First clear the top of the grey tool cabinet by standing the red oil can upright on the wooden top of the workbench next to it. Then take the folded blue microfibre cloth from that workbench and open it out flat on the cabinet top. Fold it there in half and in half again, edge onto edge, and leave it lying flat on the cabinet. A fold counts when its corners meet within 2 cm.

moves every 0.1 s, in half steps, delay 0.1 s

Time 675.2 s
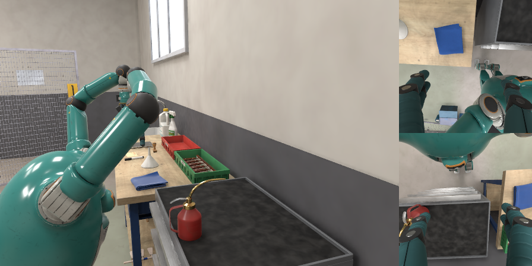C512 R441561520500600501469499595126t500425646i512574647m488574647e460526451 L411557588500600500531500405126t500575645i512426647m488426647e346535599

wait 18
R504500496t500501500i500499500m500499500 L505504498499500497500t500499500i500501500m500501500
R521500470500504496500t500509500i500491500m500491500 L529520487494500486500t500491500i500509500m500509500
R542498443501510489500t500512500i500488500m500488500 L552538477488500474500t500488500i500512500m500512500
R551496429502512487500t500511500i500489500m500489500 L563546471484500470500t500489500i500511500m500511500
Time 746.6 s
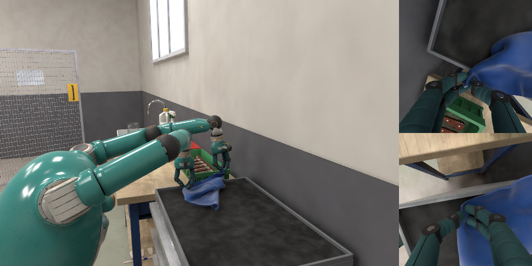C512 R481625560502599511598496519000t500492646i512507648m488508646e472561479 L525617585516599505423516438000t500507645i512496646m488499646e441572585

R511438487511492487500 L505450494512498488500
R512422484513490487500 L506436492515498487500
R513428482512490488500 L506444492515500487500
R521430481512490486500 L507446495513500487500
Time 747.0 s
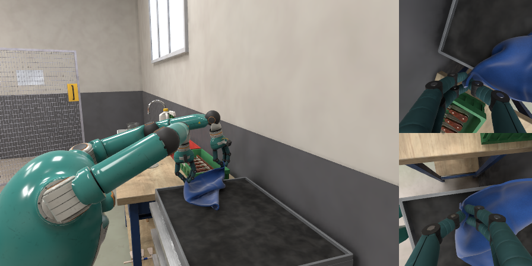C512 R483613557509598519596486525000t500492646i512507648m488508646e472551471 L526606584524596513425527440000t500507645i512496646m488499646e439565586

R523434480512488486500 L508448497513498487500
R527436478507484481500e497464461 L509448496511500483500
R530440475501480476500 L510450494507504481500
R536444473498476472500 L510452498505506480500
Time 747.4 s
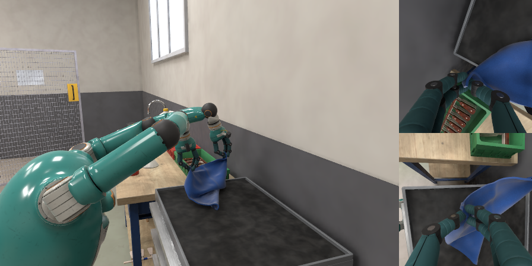C512 R489598553520594527590472533000t500492646i512507648m488508646e472544462 L528595583535591521429541443000t500507645i512496647m488499646e437560587

R541446471498474472500 L512454499504506479500
R544450470498476472500 L513456497503506481500
R543450468498476472500 L513454497504506482500
R543450468498476472500e497480456 L511456496505506480500
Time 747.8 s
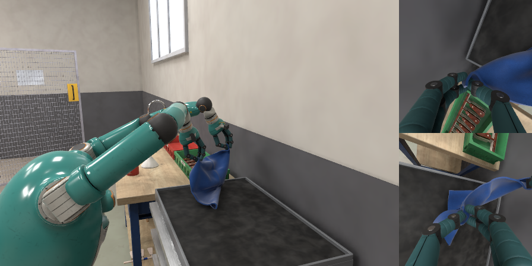C512 R498586547534589531574455549000t500493646i512507648m488508646e472540453 L531584583549584522433553447000t500507645i512496647m488499646e433557590

R544452470496476471500e496482458 L510460498504504479500
R546454471496476471500i500478488e500490460 L510460498504506479500
R546456474497476474500e502494461 L511462496505506480500
R548460475493478474500 L511466496506504483500
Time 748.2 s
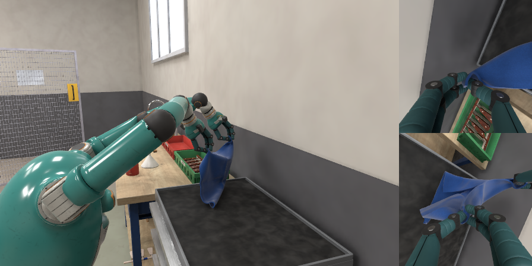C512 R507576541545582536555443561000t500493646i512507648m488507646e472537446 L533576583561576522439563451000t500507645i512496647m488499646e431556592

R547460477489478472500 L511462496505504485500
R548466479485482472500 L508468497506504487500
R549468482483484471500 L507468495506504487500
R550472485480484472500 L507472495508502488500
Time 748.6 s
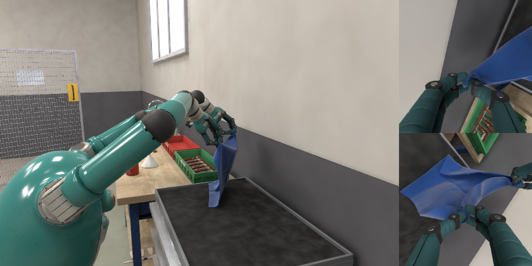C512 R519567535556574537530440574000t500493646i512507648m488507646e472536441 L536567581571567524446572457000t500507645i512496647m488499647e429553593

R553474484480484472500 L507472495508502488500
R552474486480484472500 L505472494507502490500
R550474485480486472500e497498496 L505472494505502489500
R550474485483486471500e497496496 L507474495505502489500
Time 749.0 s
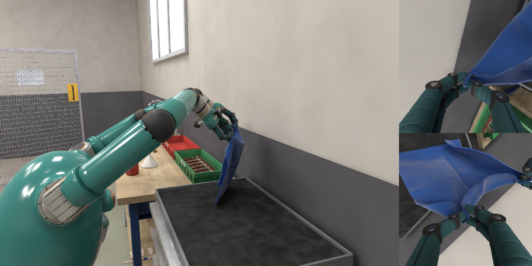C512 R531561532567566534508448585000t500493646i512507648m488507646e472536441 L537560580576559526452579462000t500507645i512496647m488499647e428552592

R552474486483484471500e500498496 L507474495508502488500
R555474487480484472500 L508474493508504488500
R555474489480486472500 L508472493507504490500
R555476492478488473500 L508474493506502492500
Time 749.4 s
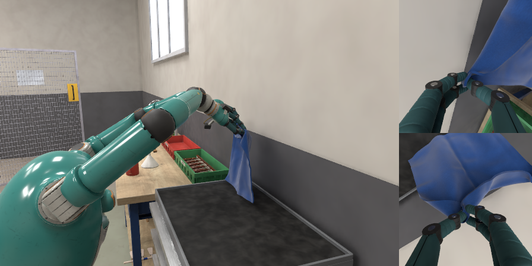C512 R543554529576556533488461591000t500494645i512508648m488507646e473537441 L539554579581551527458584467000t500507645i512496647m488499647e428551592

R558474495475490474500 L512472490506502492500
R560474496474492476500 L513472491506502492500
R558474500476492477500 L514474494506502492500
R536484500485496486500 L509486496
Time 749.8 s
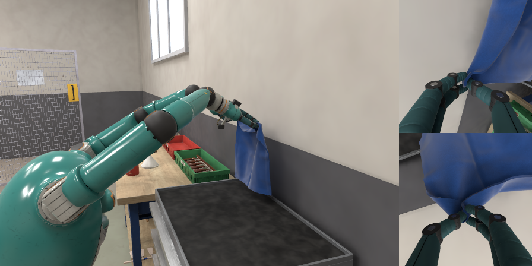C512 R556549527583547529476483596000t500494645i512508648m488507646e473539447 L542548577585545528462588472000t500507645i512496647m488499647e429549589

L504494497503500499500
L500498500
R498500499501500498500
hold
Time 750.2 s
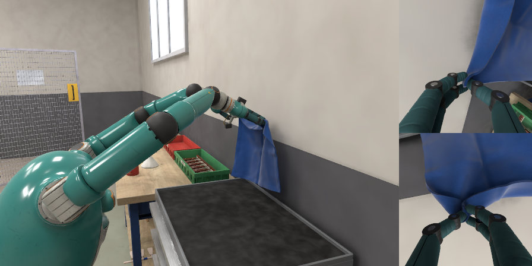C512 R559547527585545528475488596000t500494645i512508648m488507646e473539448 L543547576585544529463589473000t500507645i512496647m488499647e430549588

hold
hold
hold
hold
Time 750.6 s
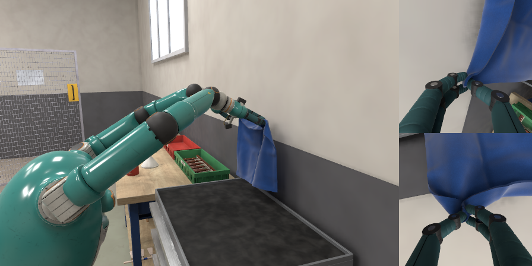C512 R559547527585544528474488596000t500494645i512508648m488507646e473539447 L543547577585544529463589473000t500507645i512496647m488499647e430549589

hold
hold
hold
hold
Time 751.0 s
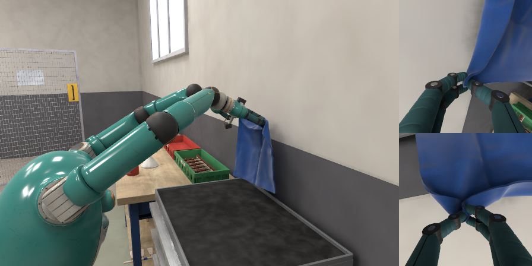C512 R559547527585544528474488596000t500494645i512508648m488507646e473539447 L543547577585544529463589473000t500507645i512496647m488499647e430549589

hold
hold
hold
hold
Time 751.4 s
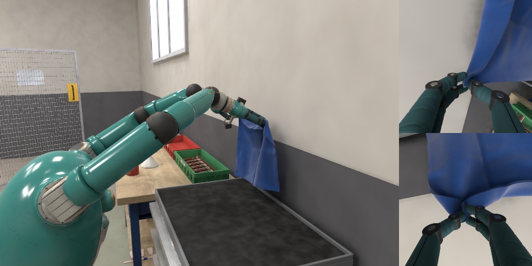C512 R559547527585544528474488596000t500494645i512508648m488507646e473539447 L543547577585544529463589473000t500507645i512496647m488499647e430549589

hold
hold
hold
hold
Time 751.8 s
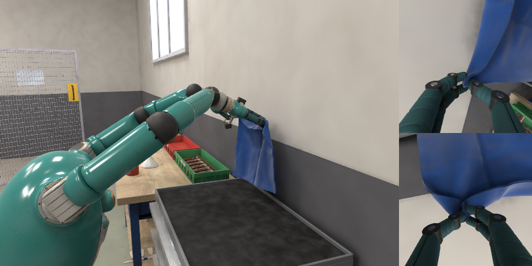C512 R559547527585544528474488596000t500494645i512508648m488507646e473539447 L543547577585544529463589473000t500507645i512496647m488499647e430549589

hold
hold
hold
hold
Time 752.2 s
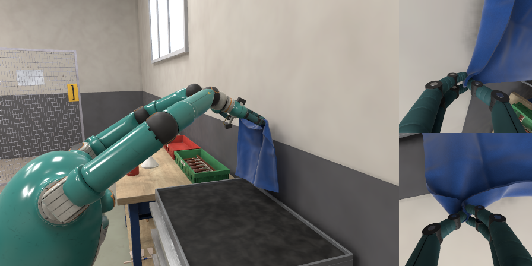C512 R559547527585544528474488596000t500494645i512508648m488507646e473539447 L543547577585544529463589473000t500507645i512496647m488499647e430549589

hold
hold
hold
hold
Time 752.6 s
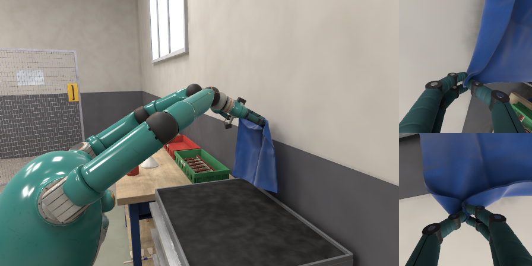C512 R559547527585544528474488596000t500494645i512508648m488507646e473539447 L543547577585544529463589473000t500507645i512496647m488499647e430549589

hold
hold
hold
hold
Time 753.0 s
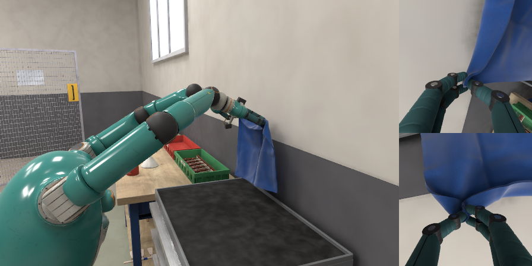C512 R559547527585544528474488596000t500494645i512508648m488507646e473539447 L543547577585544529463589473000t500507645i512496647m488499647e430549589

hold
hold
hold
hold
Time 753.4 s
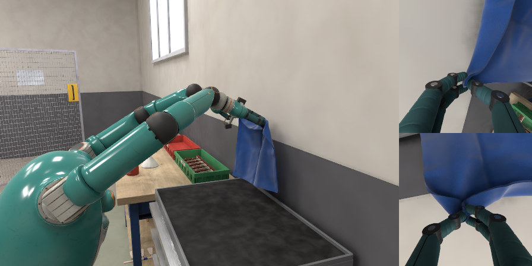C512 R559547527585544528474488596000t500494645i512508648m488507646e473539447 L543547577585544529463589473000t500507645i512496647m488499647e430549589

hold
hold
hold
hold
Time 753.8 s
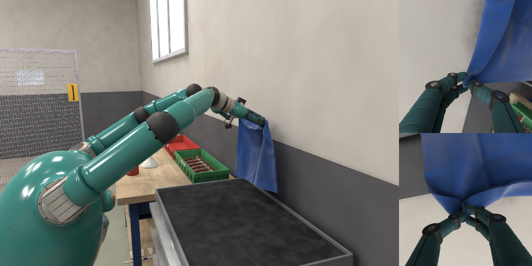C512 R559547527585544528474488596000t500494645i512508648m488507646e473539447 L543547577585544529463589473000t500507645i512496647m488499647e430549589

hold
hold
hold
hold
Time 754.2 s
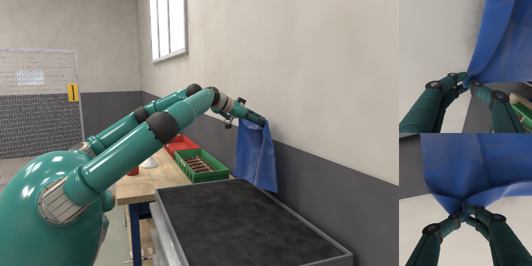C512 R559547527585544528474488596000t500494645i512508648m488507646e473539447 L543547577585544529463589473000t500507645i512496647m488499647e430549589

hold
hold
hold
R500506500499500502500 L500504500499500502500
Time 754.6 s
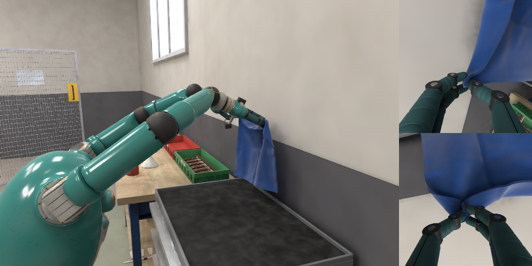C512 R559547527585544528474488596000t500494645i512508648m488507646e473539447 L543547577585544529463589473000t500507645i512496647m488499647e430549589

R502542496496500512500e504506500 L500532500499502511500
R502580492493500519500e511516496 L499564497499504520500
R485592486493500523500e513516482 L484580492500506527500
R462586481494500526500 L464582487501508530500
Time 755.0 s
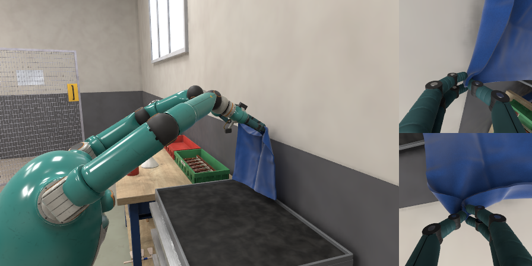C512 R559559526580553527476488596000t500494645i512508648m488507646e475542446 L542557576581553527454585474000t500507645i512496647m488499647e431552590

R446572478494500526500 L448572483500508527500
R440578477491502527500 L440582481499508529500
R440574477492502525500 L439580483499508529500
R440572477494502526500e502500474 L440576481499508529500
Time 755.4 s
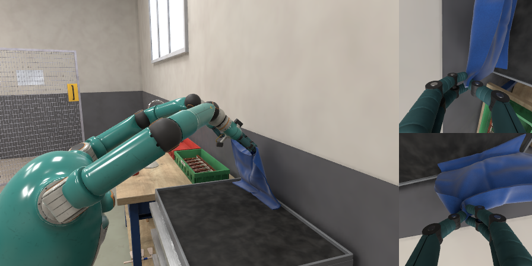C512 R548574522571567524478489597000t500493646i512508648m488507646e477543440 L532572573571566523438575477000t500507645i512496647m488499647e428554595

R438564476493502528500 L439566479499508529500
R434558476492502525500 L437560478500508527500e486502515
R433556478493502523500 L435558479501512525500
R436552477494502521500 L434556480500514522500
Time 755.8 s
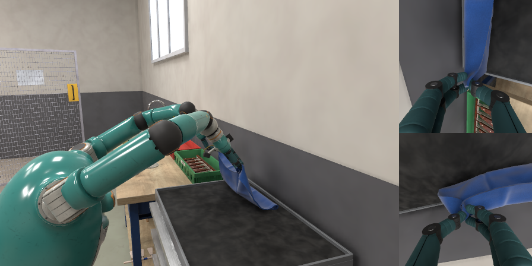C512 R532591516555581518482490598000t500493646i512508648m488507646e477544433 L516589567556581518421559482000t500507645i512496647m488499647e423557601

R433548478494502521500 L435554479500516522500
R431544477494502521500e499500484 L433548478500516522500
R431542477495502520500e497498483 L431544477498516521500
R431540477495502520500e499502484 L431544477498516521500
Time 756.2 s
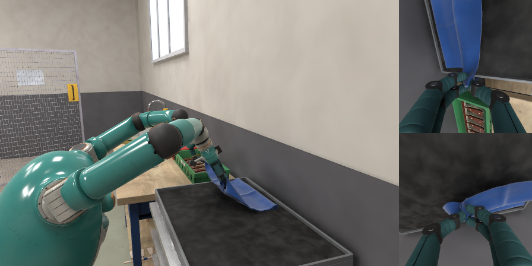C512 R517602511543589514485492599000t500493646i512508648m488507645e477544429 L501601562544589512411545492000t500507645i512496647m488499647e419559606

R431538477494502521500e501504485 L431544477500516522500
R431538477492504521500e502504487 L429542476500516522500
R431536477493504519500e503506490 L429540476499516520500
R429540476494502521500e502506487 L431542477499516520500
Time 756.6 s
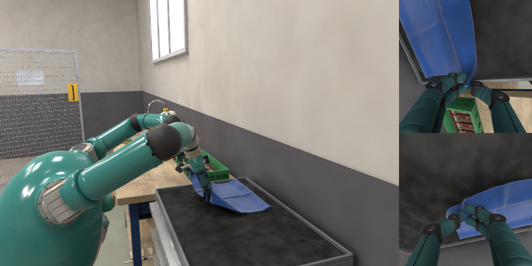C512 R502611506529595509489494599000t500493646i512508648m488507645e478545426 L485610557531595507405531503000t500507645i512496647m488499647e416561609

R429538476494502521500 L431542477500514522500
R431536477495502520500 L431540477500514522500
R431538477495502520500 L429542476500516522500
R436534477495502520500 L435540479499516520500e498506504
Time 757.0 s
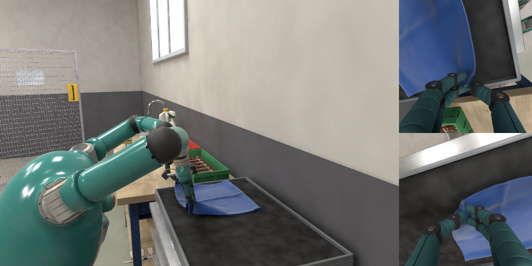C512 R486619500515599505491497600000t500493646i512507648m488507645e478547424 L469619552517598505402516515000t500506645i512496647m488499647e415563610

R460522487 L460524487498510513500
hold
R500502500499500502500
hold
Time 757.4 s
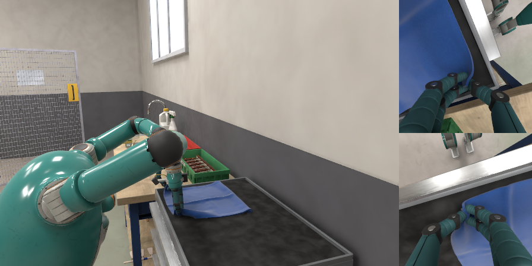C512 R479623498509600503492498600000t500493646i512507648m488507645e479548423 L461624550510599503403509520000t500506645i512496647m488499647e415563611

hold
hold
R529470510503498490500 L529470510501492489500
R559442520506498479500e485474504 L560438519501484476500
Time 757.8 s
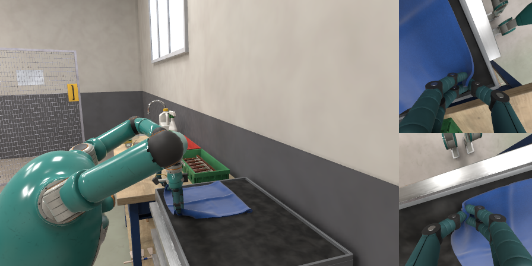C512 R480623498509600503492498600000t500493646i512507648m488507645e479547423 L462623550511599503402510520000t500506645i512496647m488499647e415563610

R570432526509498473500 L569426523501480471500
R569434523507496472500 L568430525500480473500
R569432523507496472500 L569428523500482473500
R569434523508498475500 L569430523503482472500e503474486
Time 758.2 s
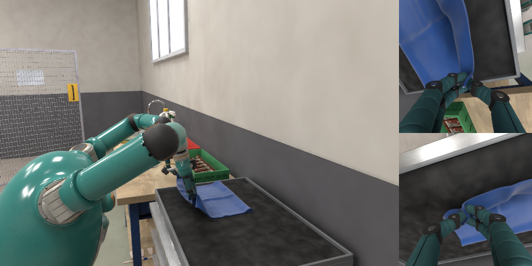C512 R495607503528596509489494599000t500493646i512507648m488507646e476542424 L478607555530595506405530505000t500506645i512496647m488499646e414558609

R571434524507498472500e489482508 L571430524503480472500
R571436524507496472500e490482511 L569430523501480471500
R571434524507496472500e493486510 L572430522501482471500
R573436525509498473500e495490511 L573432523501482471500
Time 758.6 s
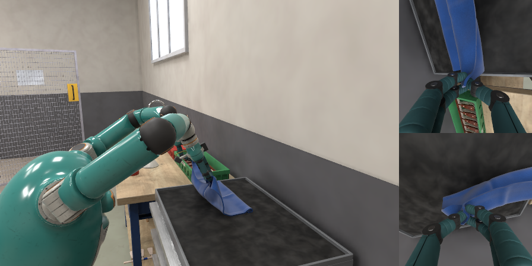C512 R511593509546588515485491598000t500493646i512507648m488507646e474539426 L494591560548587513413549492000t500506645i512496647m488499646e416553605

R574440526509498473500 L573436523501482471500
R574440526507496472500 L573436525501484471500
R574440526506496474500 L574436526501488471500
R576442527505498476500 L575438524500490473500
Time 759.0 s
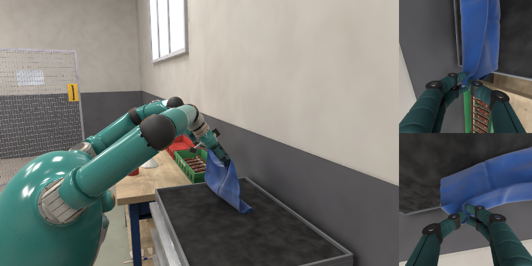C512 R528579515562576521481489598000t500494645i512507648m488507646e474539431 L511577566562576520426565482000t500506645i512496647m488499646e420551600

R581444527508500475500e501500530 L579438526500492473500
R579448526508500475500e500500531 L579442526500494473500
R581448527506498474500e504506538 L579442526501494471500
R581448529505498476500e505512543 L581444527501494471500
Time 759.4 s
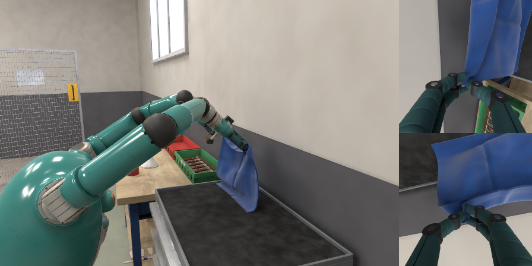C512 R545566521574563525478488597000t500494645i512507648m488507646e474539438 L529563572574563524441578478000t500506645i512496647m488499646e426551594

R584448528505498476500e507518548 L582444528500494473500
R578452528507498477500e505516549 L577448525499494475500
R547474517505500485500 L547470514500496482500
R513488504 L513488504
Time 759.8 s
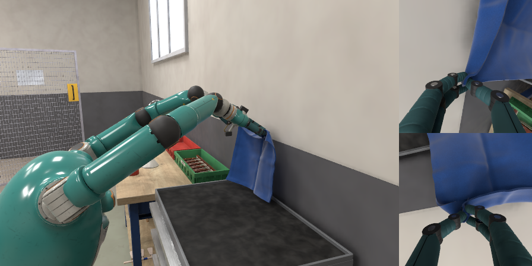C512 R562555526583549528475488596000t500494645i512507648m488507646e475542448 L546552577583548527457587475000t500506645i512496647m488499646e432551586

hold
hold
hold
hold
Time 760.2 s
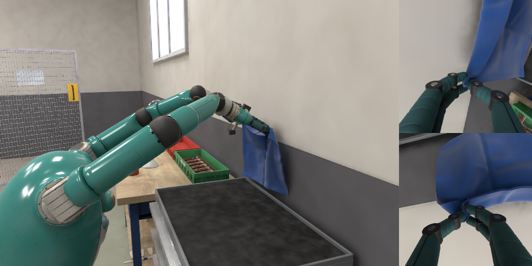C512 R563555527583548528475488596000t500494645i512507648m488508646e475542448 L546551578584547528459588476000t500506645i512496647m488499646e432551587

R500500500
hold
hold
hold
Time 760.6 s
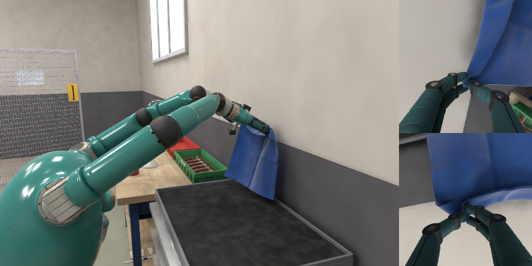C512 R563555527583548528475488596000t500494645i512507648m488508646e475542448 L546551578584547528459588476000t500506645i512496647m488499646e432551587

hold
hold
hold
hold
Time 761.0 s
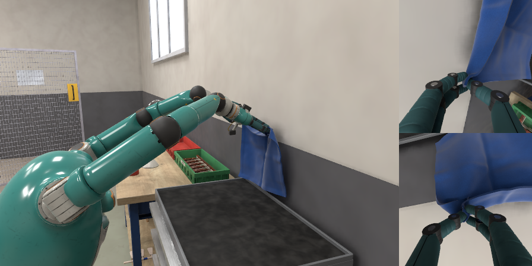C512 R563555527583548528475488596000t500494645i512507648m488508646e475542448 L546551578584547528459588476000t500506645i512496647m488499646e432551587

hold
hold
hold
hold
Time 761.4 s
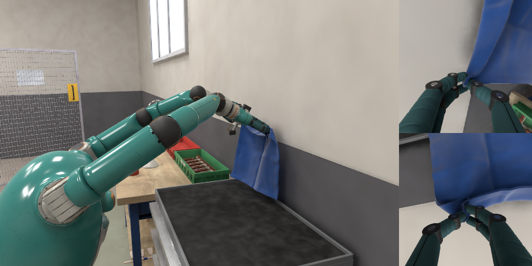C512 R563555527583548528475488596000t500494645i512507648m488508646e475542448 L546551578584547528459588476000t500506645i512496647m488499646e432551587

hold
hold
hold
hold
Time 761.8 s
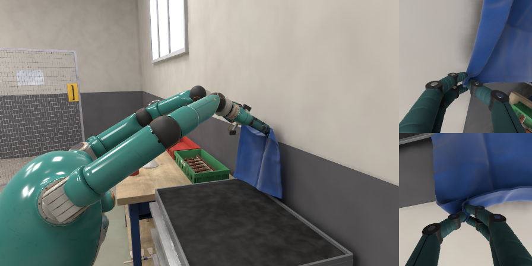C512 R563555527583548528475488596000t500494645i512507648m488508646e475542448 L546551578584547528459588476000t500506645i512496647m488499646e432551587

hold
hold
hold
hold
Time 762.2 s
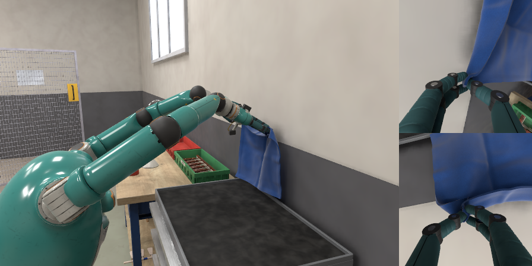C512 R563555527583548528475488596000t500494645i512507648m488508646e475542448 L546551578584547528459588476000t500506645i512496647m488499646e432551587

hold
hold
hold
hold
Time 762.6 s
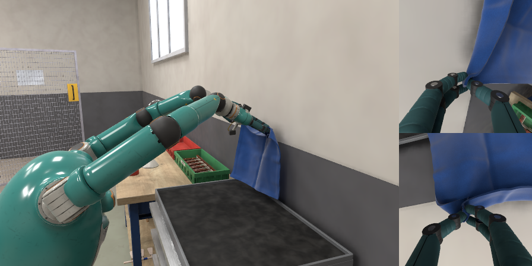C512 R563555527583548528475488596000t500494645i512507648m488508646e475542448 L546551578584547528459588476000t500506645i512496647m488499646e432551587

hold
hold
hold
hold
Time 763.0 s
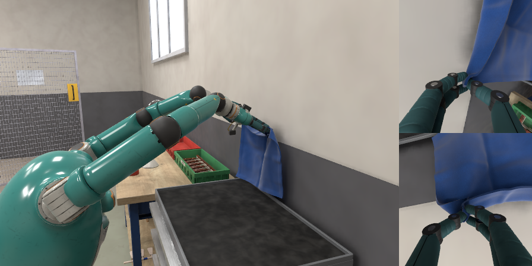C512 R563555527583548528475488596000t500494645i512507648m488508646e475542448 L546551578584547528459588476000t500506645i512496647m488499646e432551587

hold
hold
hold
hold
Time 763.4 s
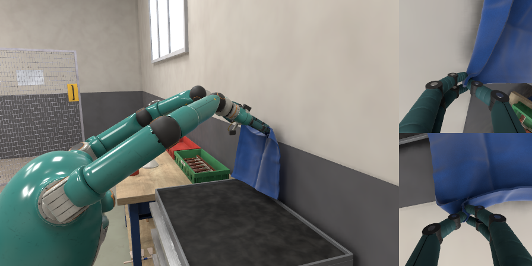C512 R563555527583548528475488596000t500494645i512507648m488508646e475542448 L546551578584547528459588476000t500506645i512496647m488499646e432551587

hold
hold
hold
hold
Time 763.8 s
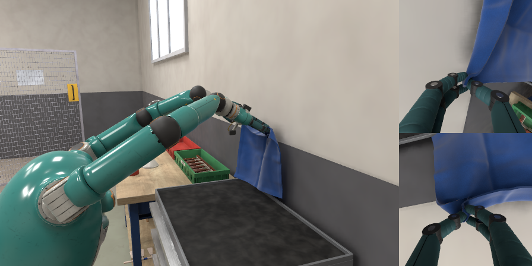C512 R563555527583548528475488596000t500494645i512507648m488508646e475542448 L546551578584547528459588476000t500506645i512496647m488499646e432551587

hold
hold
hold
hold
